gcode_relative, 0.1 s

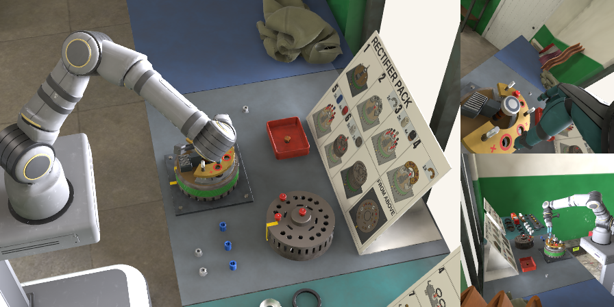R 482 -16 141, 7 18 -98, 35 92 19, 52, tips 13 -5 104, 13 84 105, 5 36 62. Base. Camera 315 -1001 1279, 12 64 -76, 98 -21 -2

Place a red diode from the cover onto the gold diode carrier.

G91 G1 X4.3 Y-2.5 Z1.9 A-1.4 B0.9 C-3.5 S53.8
M100 (index) -0.1 1.0 -0.1
